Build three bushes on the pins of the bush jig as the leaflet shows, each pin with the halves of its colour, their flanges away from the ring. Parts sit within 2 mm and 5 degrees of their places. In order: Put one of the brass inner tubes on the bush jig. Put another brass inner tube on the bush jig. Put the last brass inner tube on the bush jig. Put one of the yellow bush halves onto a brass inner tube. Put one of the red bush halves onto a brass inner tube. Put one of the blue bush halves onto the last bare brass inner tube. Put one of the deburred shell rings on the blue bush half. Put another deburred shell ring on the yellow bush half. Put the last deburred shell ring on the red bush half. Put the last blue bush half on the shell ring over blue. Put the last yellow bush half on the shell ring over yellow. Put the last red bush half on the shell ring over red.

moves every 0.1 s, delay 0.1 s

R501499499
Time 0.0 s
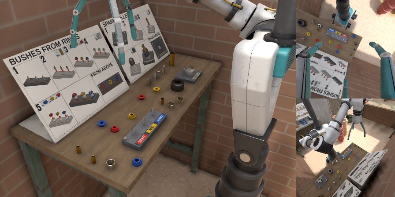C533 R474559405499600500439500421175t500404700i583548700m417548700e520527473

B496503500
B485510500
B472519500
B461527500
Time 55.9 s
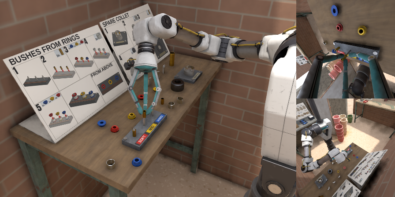C533 R497626425498575434588532534014t500488700i516509700m491505700e580601501

hold
hold
R500500499
hold
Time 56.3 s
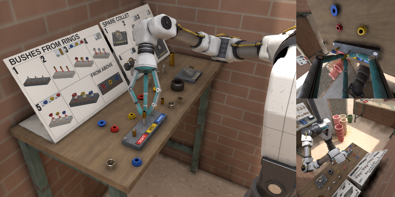C533 R497626425498575434588532534014t500488700i516509700m491505700e580601501

R500501498
hold
R500501499
R500501499
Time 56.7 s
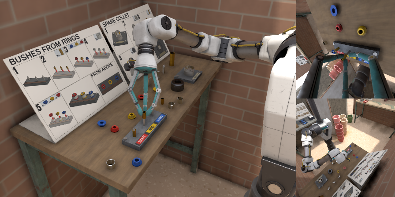C533 R497627425498575434588532534014t500488700i516509700m491505700e580601500

hold
R501501499
R501501498
R501502498
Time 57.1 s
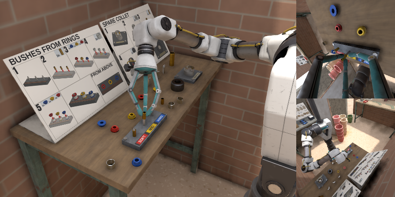C533 R497627425498575434588532534014t500488700i516509700m491505700e580601500

R500502498
R500502498
R500502499
R500503499
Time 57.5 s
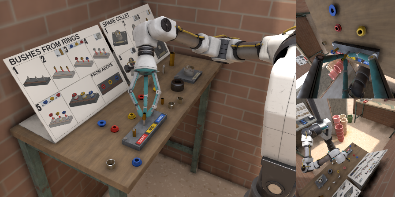C533 R497628425498575434588532534014t500488700i516509700m491505700e580602500

R500504499
R500504499
R500504498
R500503498
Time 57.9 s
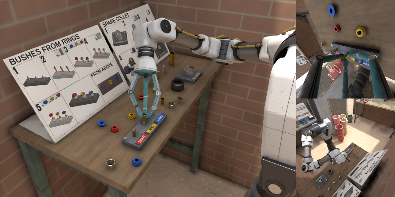C533 R497630425498575434588532534014t500488700i516509700m491505700e581603500

R501503498
R501503499
R501503499
R500503499
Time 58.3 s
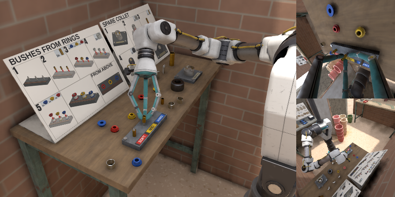C533 R497631425498575434588532534014t500487700i516509700m491505700e581603500

R500502499
hold
hold
hold
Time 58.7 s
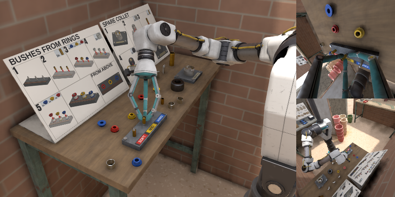C533 R497632425498575434588532534015t500487700i516509700m491504700e581604500

Rt500502500m501500500
Rt500499500m501500500
Ri501501500m499500500
Rt500498500i502501500m498500500
Rt500498500i503502500m497501500
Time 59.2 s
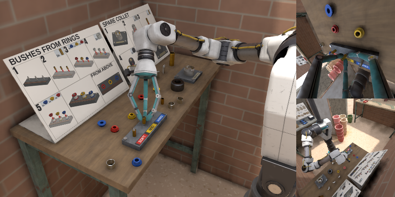C533 R497632425498575434588532534017t500486700i516509700m490505701e581604500

Rt500497500i503502500
Rt500495499i504502500m493504499
Ri502501500m494504499
Ri499500500m496503499
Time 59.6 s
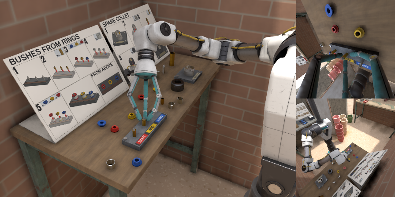C533 R497632425498575434588532534027t500481700i520512700m485508700e581604500

Ri497498500
Ri497498500
hold
hold
hold
